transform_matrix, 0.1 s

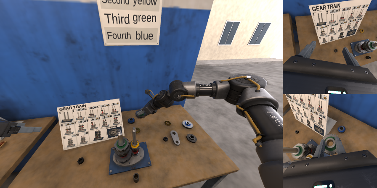R 618 -111 1031, 46 53 -71, 76 -66 0, 33. L 515 409 1116, 59 -27 -77, -41 -91 0, 88. Base. Head -11 30. Camera 140 -18 1448, 85 -17 -50, -20 -98 0
right matrix: 0.469 0.755 0.458 0.618 0.537 -0.656 0.531 -0.111 0.701 -0.003 -0.713 1.031; gripper: 0.033
left matrix: 0.698 -0.412 0.585 0.515 -0.314 -0.911 -0.266 0.409 0.643 0.002 -0.766 1.116; gripper: 0.088
base: 0.000 0.000 0.000
head: -0.199 0.522

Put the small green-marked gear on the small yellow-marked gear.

right matrix: 0.429 0.799 0.421 0.582 0.565 -0.601 0.565 -0.094 0.705 -0.005 -0.709 1.074; gripper: 0.012
left matrix: 0.697 -0.412 0.587 0.514 -0.314 -0.911 -0.266 0.410 0.644 0.001 -0.765 1.116
